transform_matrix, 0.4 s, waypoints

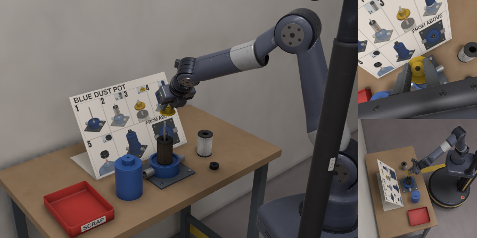R 534 333 260, 64 10 -76, 16 -99 0, 24. Camera -720 712 866, 85 -28 -45, -31 -95 2
matrix: 0.753 0.160 0.638 0.534 0.125 -0.987 0.100 0.333 0.646 0.005 -0.763 0.260; gripper: 0.024

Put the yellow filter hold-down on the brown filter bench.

matrix: 0.763 -0.013 0.646 0.561 -0.006 -1.000 -0.012 0.205 0.646 0.005 -0.763 0.192; gripper: 0.000
